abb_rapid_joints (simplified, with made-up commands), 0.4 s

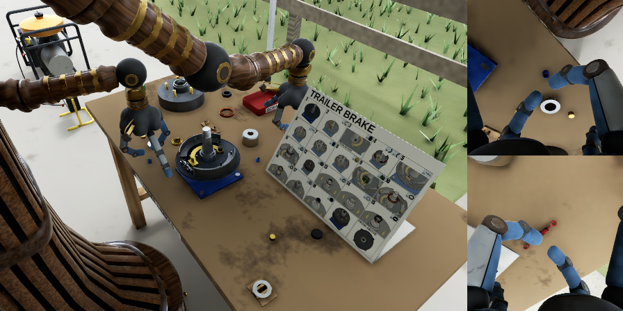R joints -8 40 -7 42 4 -81 16, 788 -106 44, 0 0 -100, 100 -6 0, 20, tips 0 -20 163, 145 0 159, 0 19 163, -144 0 159. L joints -4 -24 -23 119 -9 -96 23, 313 62 49, 0 0 -100, -100 1 0, 21, tips 0 21 163, 146 0 157, 0 -20 163, -144 0 160. Torso joints 570. Base. Camera 22 -794 797, 45 60 -66, 81 -59 0
T_ROB_R: MoveAbsJ [-8.2,39.7,-6.8,41.7,4.2,-81.1,16.1], v10, fine, tool0;
T_ROB_R: g_MoveTo 19.6;
T_ROB_R: Set_thumb [0.0,-19.9,162.8];
T_ROB_R: Set_index [144.6,0.0,158.9];
T_ROB_R: Set_middle [0.2,19.3,163.0];
T_ROB_R: Set_ring [-144.2,0.0,159.2];
T_ROB_L: MoveAbsJ [-3.9,-23.9,-22.7,119.1,-9.3,-96.5,23.2], v10, fine, tool0;
T_ROB_L: g_MoveTo 21.3;
T_ROB_L: Set_thumb [0.0,20.5,163.1];
T_ROB_L: Set_index [146.1,0.0,157.3];
T_ROB_L: Set_middle [0.3,-20.3,162.6];
T_ROB_L: Set_ring [-143.7,0.0,159.7];
Set_torso [570.2];
Set_base [0.0,0.0,0.0];

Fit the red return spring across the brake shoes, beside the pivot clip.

T_ROB_R: MoveAbsJ [-8.1,39.4,-6.7,43.2,4.0,-82.4,16.1], v20, fine, tool0;
T_ROB_R: g_MoveTo 19.8;
T_ROB_R: Set_thumb [0.0,-19.8,162.9];
T_ROB_R: Set_index [147.0,0.0,157.2];
T_ROB_R: Set_middle [0.2,19.7,163.4];
T_ROB_R: Set_ring [-146.6,0.0,156.9];
T_ROB_L: MoveAbsJ [-4.2,-23.9,-22.7,119.9,-9.3,-97.3,23.3], v30, fine, tool0;
T_ROB_L: g_MoveTo 21.9;
T_ROB_L: Set_index [146.6,0.0,156.8];
T_ROB_L: Set_middle [0.3,-21.3,162.8];
T_ROB_L: Set_ring [-146.1,0.0,157.3];
Set_torso [554.5];
Set_base [0.0,-0.1,0.0];
